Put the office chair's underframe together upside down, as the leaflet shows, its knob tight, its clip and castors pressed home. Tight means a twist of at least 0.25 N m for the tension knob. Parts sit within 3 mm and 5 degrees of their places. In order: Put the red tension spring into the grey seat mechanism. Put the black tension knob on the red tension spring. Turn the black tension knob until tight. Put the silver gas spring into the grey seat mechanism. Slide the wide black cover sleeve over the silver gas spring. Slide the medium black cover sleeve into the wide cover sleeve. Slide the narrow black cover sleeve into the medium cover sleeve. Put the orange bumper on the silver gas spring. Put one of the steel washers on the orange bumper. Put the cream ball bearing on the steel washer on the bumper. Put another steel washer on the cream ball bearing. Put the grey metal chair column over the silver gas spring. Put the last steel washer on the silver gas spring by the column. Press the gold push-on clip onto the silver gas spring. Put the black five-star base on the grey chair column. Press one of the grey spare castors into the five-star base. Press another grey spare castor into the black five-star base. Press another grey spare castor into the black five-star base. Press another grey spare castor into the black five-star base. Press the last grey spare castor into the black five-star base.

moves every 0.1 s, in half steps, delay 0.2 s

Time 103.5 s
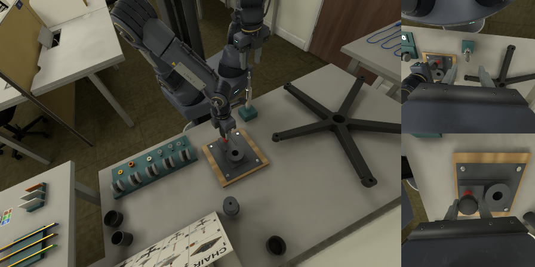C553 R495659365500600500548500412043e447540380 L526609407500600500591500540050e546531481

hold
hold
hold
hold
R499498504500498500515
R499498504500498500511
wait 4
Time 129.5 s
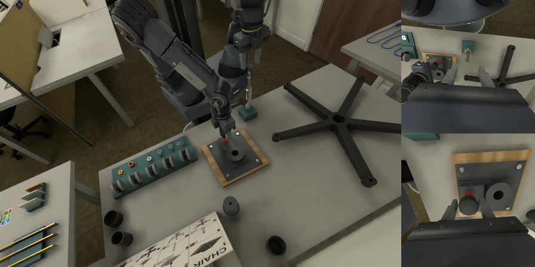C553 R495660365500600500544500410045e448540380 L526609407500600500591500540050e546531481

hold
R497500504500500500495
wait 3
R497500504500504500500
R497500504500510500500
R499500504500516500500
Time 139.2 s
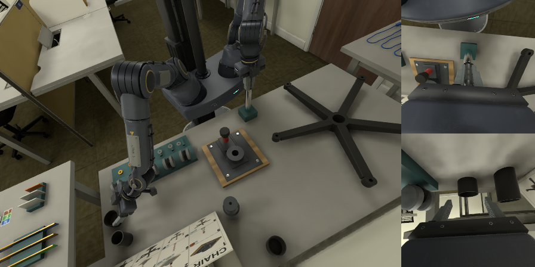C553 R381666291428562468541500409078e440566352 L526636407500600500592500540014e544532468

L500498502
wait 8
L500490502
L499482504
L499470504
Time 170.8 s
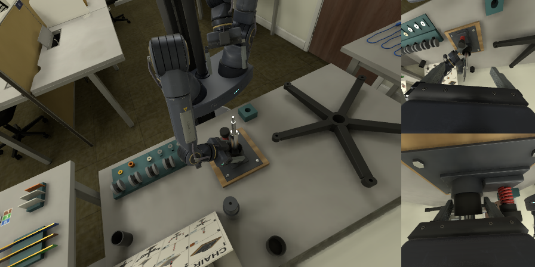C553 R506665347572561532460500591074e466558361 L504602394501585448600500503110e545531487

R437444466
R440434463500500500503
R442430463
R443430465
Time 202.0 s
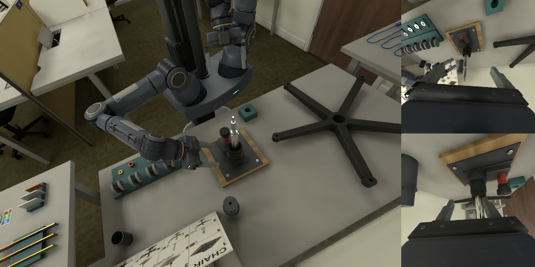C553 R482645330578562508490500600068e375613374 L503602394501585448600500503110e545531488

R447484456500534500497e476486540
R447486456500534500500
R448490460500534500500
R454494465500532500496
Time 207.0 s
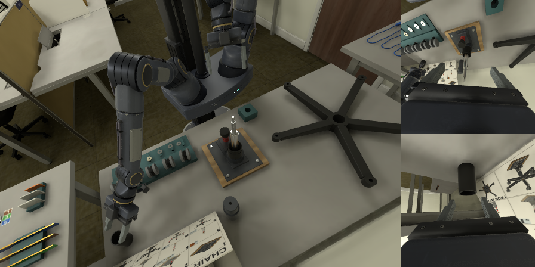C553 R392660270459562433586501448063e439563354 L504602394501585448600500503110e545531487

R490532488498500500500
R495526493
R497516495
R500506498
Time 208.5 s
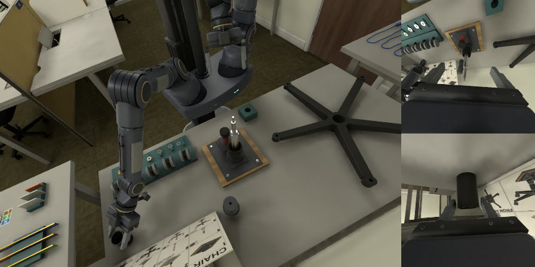C553 R390669267459562433586500448059e436570349 L504602394501585448600500503110e545531488

hold
hold
hold
R500498502500500500497
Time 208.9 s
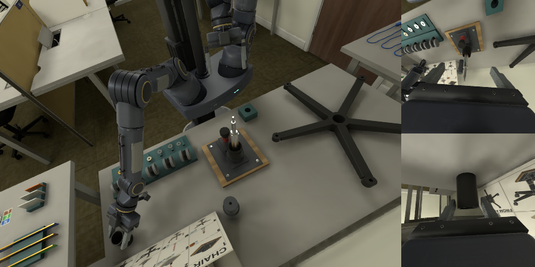C553 R390669267459562433586500448056e436570349 L504602394501585448600500503110e545531488

hold
R500496502498500500497
hold
R500498502500502500497
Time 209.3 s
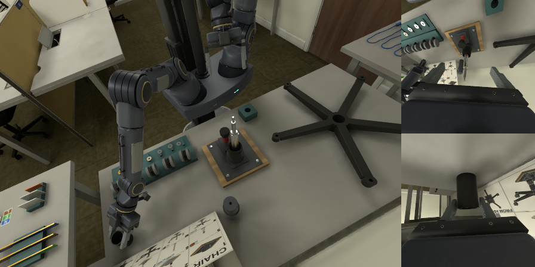C553 R390669267459562433586500448050e436570349 L504602394501585448600500503110e545531488

R502498502
R502498502500500500497
hold
hold
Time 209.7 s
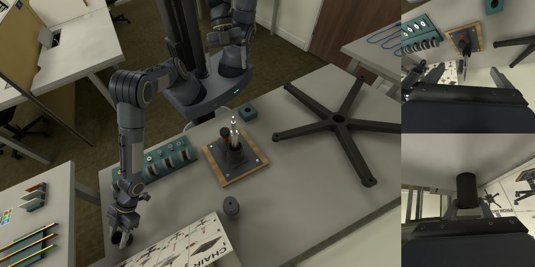C553 R390669267459562433585500448047e437570349 L504602394501585448600500503110e545531488

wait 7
R501480504
R505460507
R510438512500498500500
R513428517500496500500
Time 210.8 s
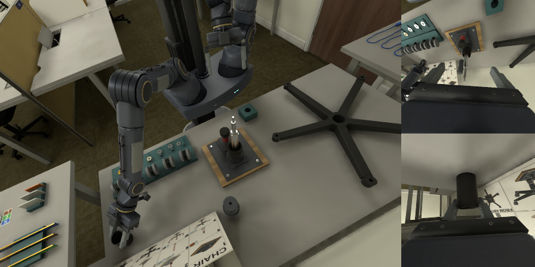C553 R390666267459562433585500448047e437567351 L503602393501585448600500503110e545531488

R524424523500486500500
R535428531500476500500
R540432538500470500500
R544440537500468500500
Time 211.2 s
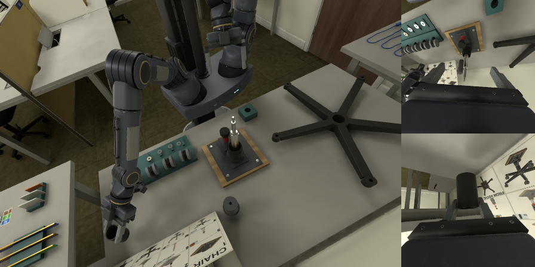C553 R395652271464562430589500455047e434554362 L504602394501585448600500503110e545531487

R548442537498464500500
R550444540498464500500
R542448536500470500500
R539454530500472500500
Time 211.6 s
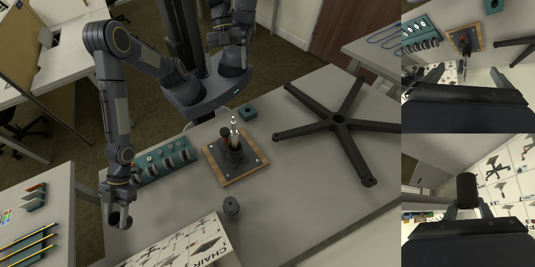C553 R404639279482562423597500478047e422544378 L504602394501585448600500503110e545531487

R534462526500474500500
R526468523500480500500
R523474520500484498500
R523476518500486498500
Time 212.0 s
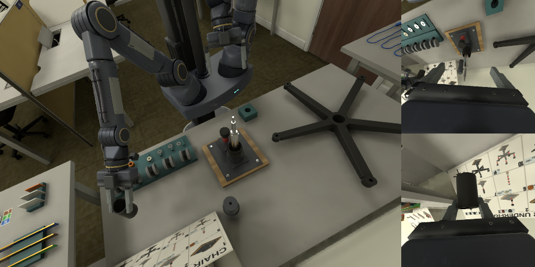C553 R412630285498562421600500497047e414541390 L503602394501585448600500503110e545531487

R521476518500486500500
R525474517500484500500
R525472519500482500500
R527468519498480500500
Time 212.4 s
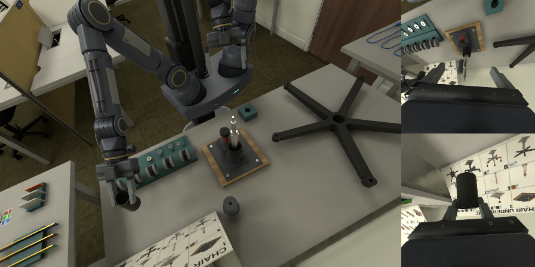C553 R416626288505562422600500507047e409541396 L504602394501585448600500503110e545531487

R527468519498480500500
R536466525498476498500
R549464531500468498500e432544538
R553462534500464500500e417564532
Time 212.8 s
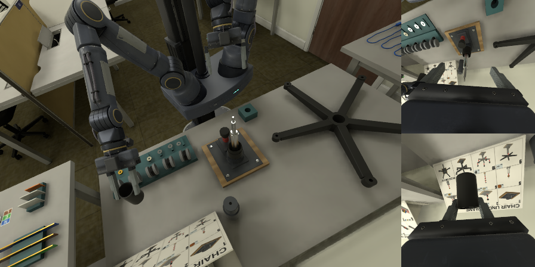C553 R422620293517562424597500522047e397545406 L503602394501585448600500503110e545531487

R553464532498464500500
R552466530498464500500
R553470530500464500500
R553472532500464500500
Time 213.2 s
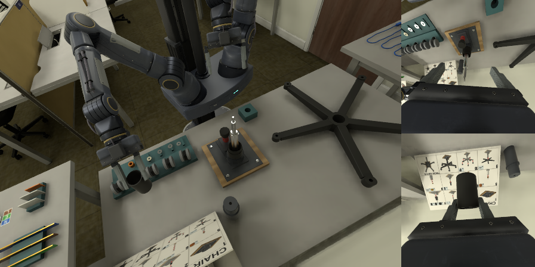C553 R433612300536562430589500546047e382557411 L503602394501585448600500503110e545531488

R553472534500464500500
R550472536500464498500
R550472536500466498500
R551472534500466500500
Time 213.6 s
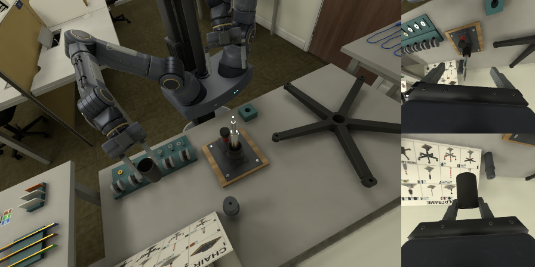C553 R444606306553562442573500568047e375567408 L503602394501585448600500503110e545531488

R548472535500466500500
R548472537500464500500
R548474535500464500500
R550474536500464500500
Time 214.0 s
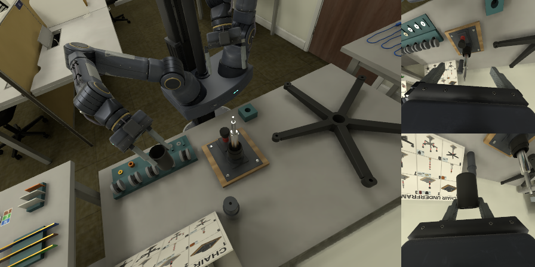C553 R455601313567562458553500585047e373573402 L503602394501585448600500503110e545531488

R546472535500466500500
R548472537500466500500
R548474537500466500500
R552478538500468500500
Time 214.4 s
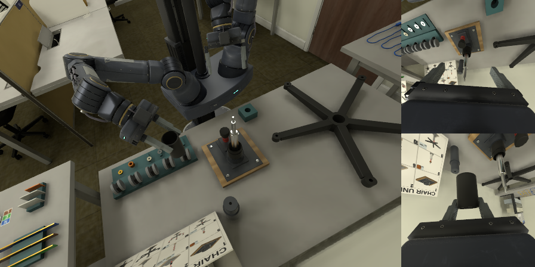C553 R465595321575562477529500596047e374576393 L503602394501585447600500503110e545531488

R556482539500468498500
R560488539500470498500
R560492539500472500500
R562494540500472500500
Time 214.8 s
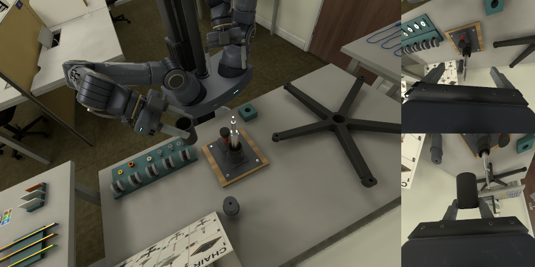C553 R477591329579561496505500600047e379577383 L504602394501585447600500503110e545531488

R562494540500472500500
R564494540500472500500
R563494542500472500500
R562494540498474500500e544506449
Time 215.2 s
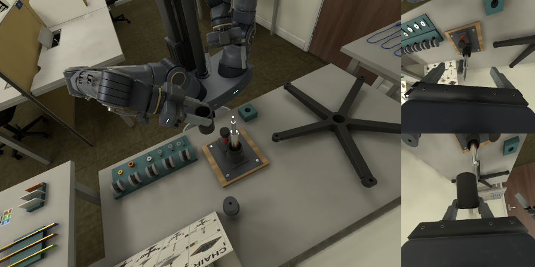C553 R490590337578562513484500599047e386576373 L503602394501585448600500503110e545531488

R560496537498474500500
R545498531500480500500
R531498522500486500500
R516496513500492500500
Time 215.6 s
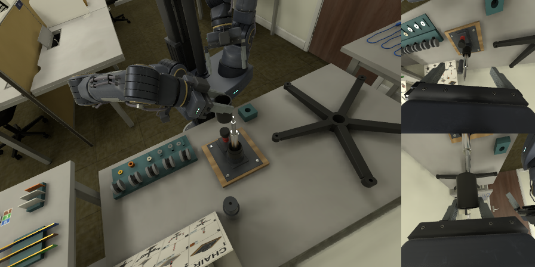C553 R503590344573562528464500593047e395577363 L504602394501585448600500503110e545531488

hold
hold
R499498504
hold
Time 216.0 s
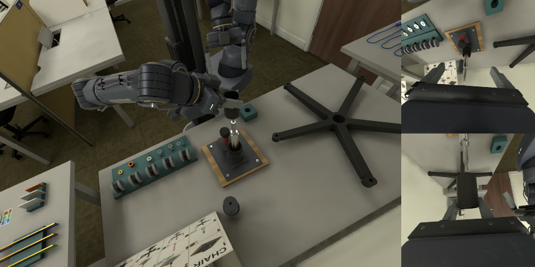C553 R506589346572562532460500592047e398577361 L504602394501585448600500503110e545531488

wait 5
R503510505
R505526507
R505540507
R503550505
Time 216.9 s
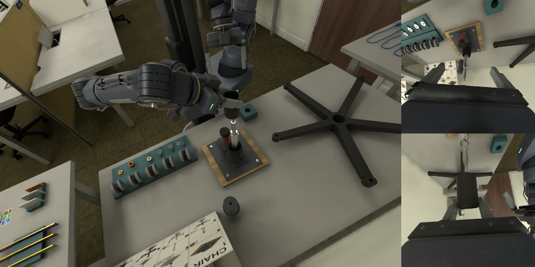C553 R506591346572562532460500592047e397578361 L504602394501585448600500503110e545531488

R500556502
R498556502
R498556502
R500556502
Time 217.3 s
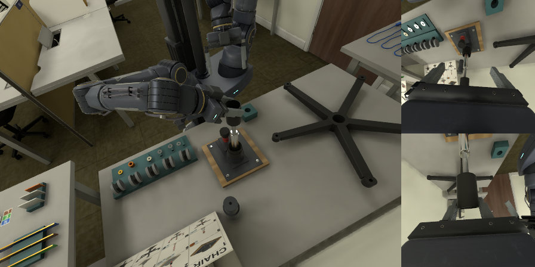C553 R507603347572562532460500592047e395583360 L504602394501585448600500503110e545531488

R500556502
R502556502
R502554502
R502556502
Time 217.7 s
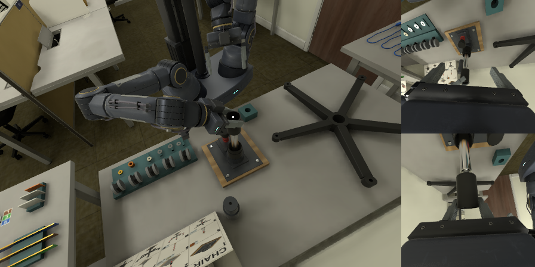C553 R507615347572562532460500592047e393589359 L504602394501585448600500503110e545531488

R500552502e495532493
R500548502
R500540502498500502500
R501528504497500504500
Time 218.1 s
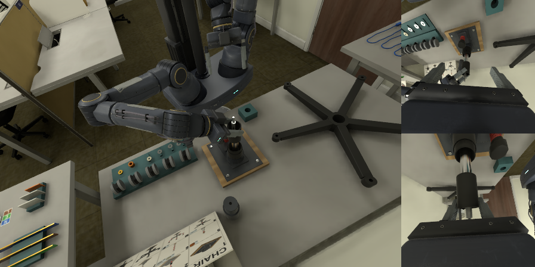C553 R507627347572562532460500592047e392595357 L504602394501585448600500503110e545531488

R501522504
R501520504497500504500
R502520502497500506500
R502518502
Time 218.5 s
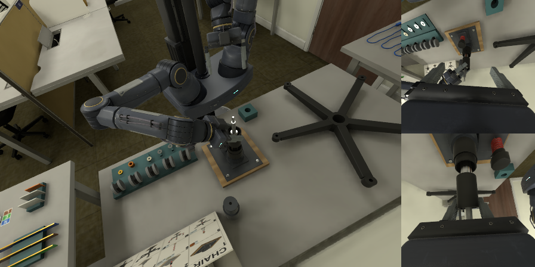C553 R507634347571563531460500592047e393596357 L504602394501585448600500503110e545531488

R500514502
R499510504500500502500
hold
R502500502
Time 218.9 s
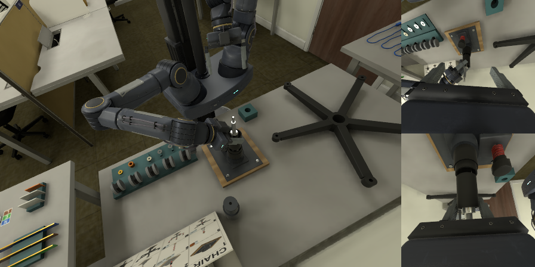C553 R507638347570565531460500592047e393596356 L504602394501585448600500503110e545531488

hold
hold
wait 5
R499500504498500500500
R499504506
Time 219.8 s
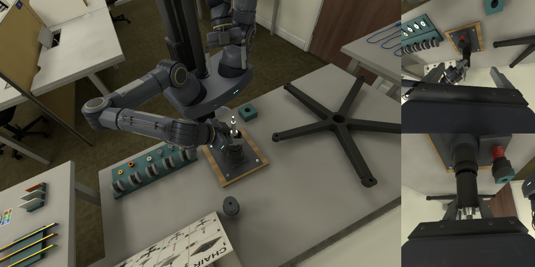C553 R507638347569566531460500592047e394596356 L504602394501585448600500503110e545531488

R499504506498500500500
R499504504
hold
R501500504
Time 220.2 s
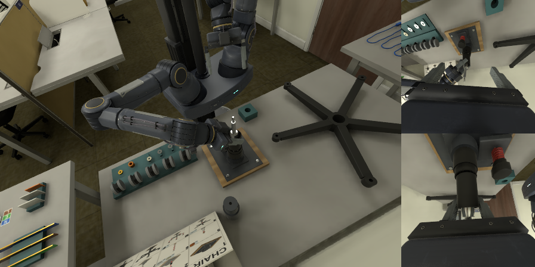C553 R507639347569566530460501591047e393596356 L504602394501585448600500503110e545531488

R501502504
hold
R500502502500500498500
R500502502501500496500
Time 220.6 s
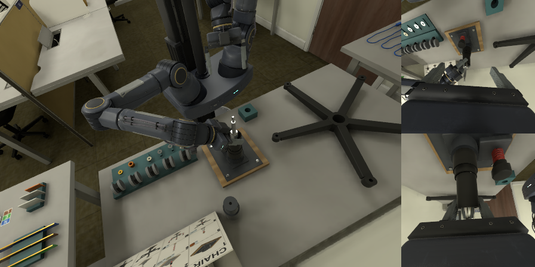C553 R507640348569566530460501591047e393597356 L504602394501585448600500503110e545531488

R498504502503500494500
R498506502503500494500
R498508502501500496500
R496510501500500498496
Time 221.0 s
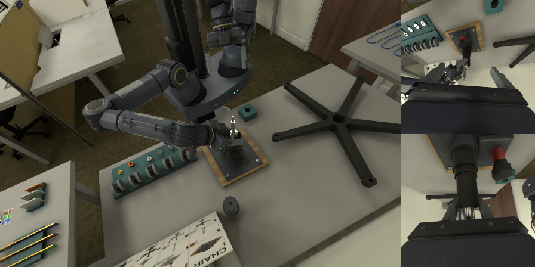C553 R507640347572562531460501592047e392600357 L504602394501585448600500503110e545531488

R496510501500500498508
R498510502
hold
hold
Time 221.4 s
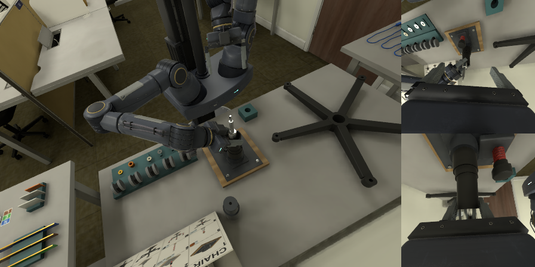C553 R507640347573560532460501592047e391602357 L504602394501585448600500503110e545531488

hold
hold
hold
hold
hold
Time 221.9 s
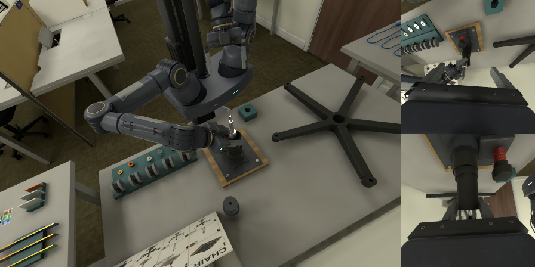C553 R507641347573560531460501592047e391602357 L504602394501585448600500503110e545531488

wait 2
R498502502
R498500502
R498496502
R500492502
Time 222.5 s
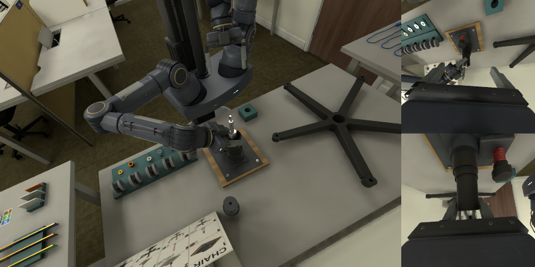C553 R507641347573561531460501592047e391602357 L504602394501585448600500503110e545531488

R502490502
R502490502
R500492502
R500494502
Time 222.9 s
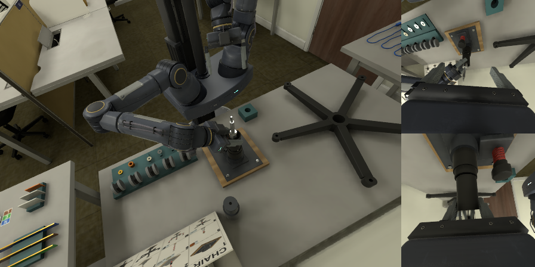C553 R507640347573561531460501592046e391601357 L504602394501585448600500503110e545531488

hold
hold
hold
hold
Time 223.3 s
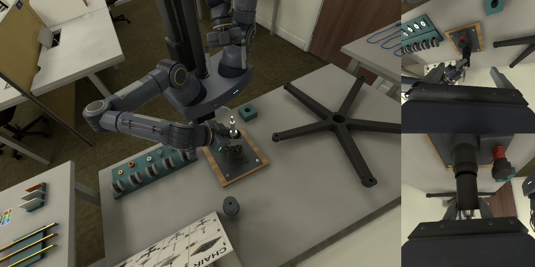C553 R507639347573561531460501592046e391600357 L504602394501585448600500503110e545531488

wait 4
R501500504500500502500
R503502505
R502504502500500502500
R500504502
R500504502
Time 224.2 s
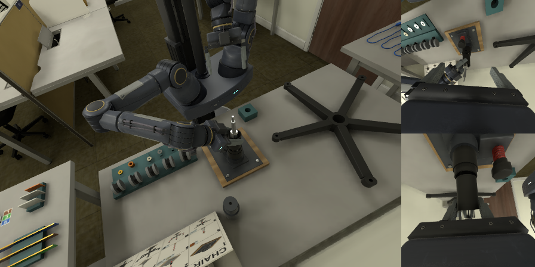C553 R507640347572562531460501592046e392600357 L504602394501585448600500503110e545531488

hold
R502500502
R502500502
hold
hold
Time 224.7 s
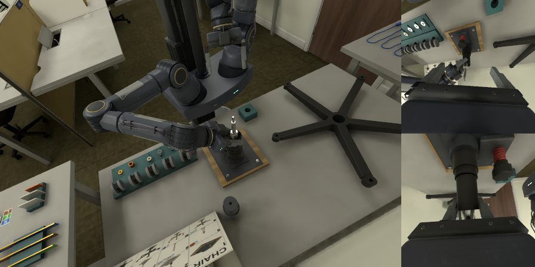C553 R507641347572562531460501592046e392600357 L504602394501585448600500503110e545531488

hold
R501498504
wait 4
R500500502
hold
R500502502
R501502504
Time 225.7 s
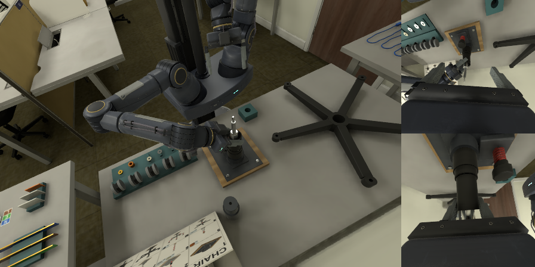C553 R507641347572562531460501592046e392600357 L504602394501585448600500503110e545531488

R499502504500500498500
R500500502503500496500
R498500502503500496500
R498502502501500496500
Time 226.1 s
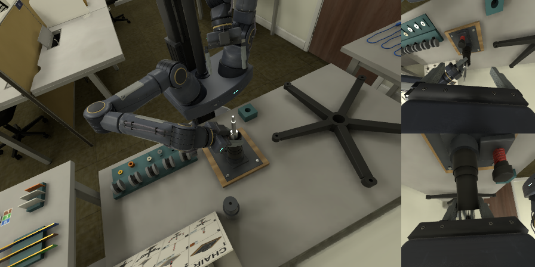C553 R507642347573561532460501592046e391602357 L504602394501585448600500503110e545531488

R498502502501500496500
R498502502503500496500
hold
hold
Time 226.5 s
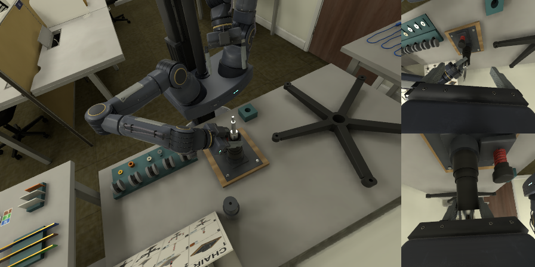C553 R507642347575558532460501592046e390605357 L504602394501585448600500503110e545531488

hold
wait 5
R502502502
R502506502
R499512504
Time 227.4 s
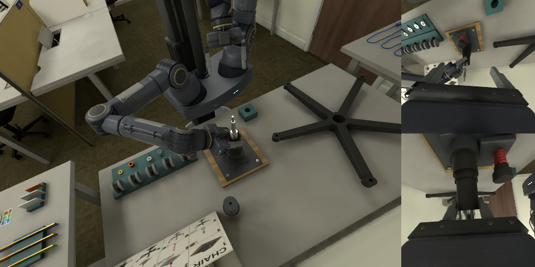C553 R507643347575558532460500592046e390605357 L504602394501585448600500503110e545531488

R499516504
R500516502
R500516502
R500516502500500500500e498520500
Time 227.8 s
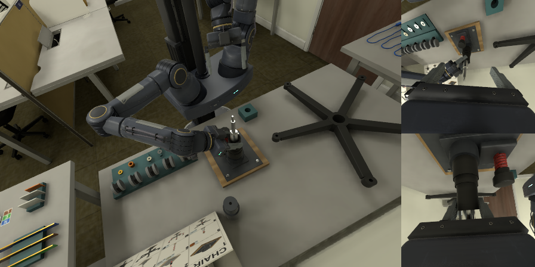C553 R507646347575558532460501592046e390607357 L504602394501585448600500503110e545531488

R500516502
R500514500
R502514502
R502512502
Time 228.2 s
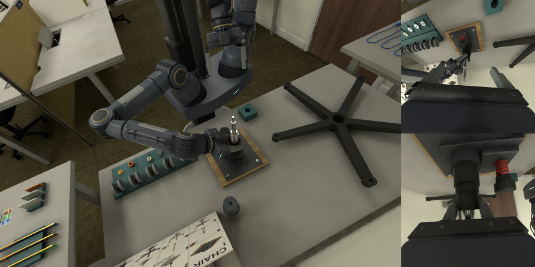C553 R507649347575558532460501592046e390610357 L504602394501585448600500503110e545532488

R500506502
R500502502
hold
hold
hold
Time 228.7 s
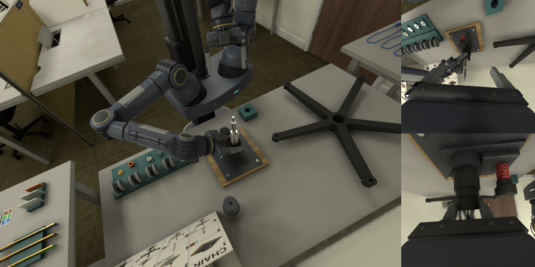C553 R507651347575557533460500592046e390611357 L504602394501585448600500503110e545532488

hold
hold
hold
hold
R500502502498500500516
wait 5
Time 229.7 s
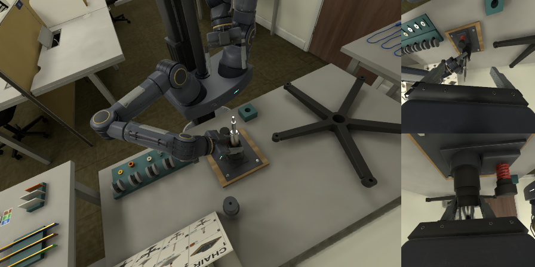C553 R507652347575557532460501592062e390612357 L504602394501585448600500503110e545532488

hold
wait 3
R492492499
R475482491
R454472484500502502503
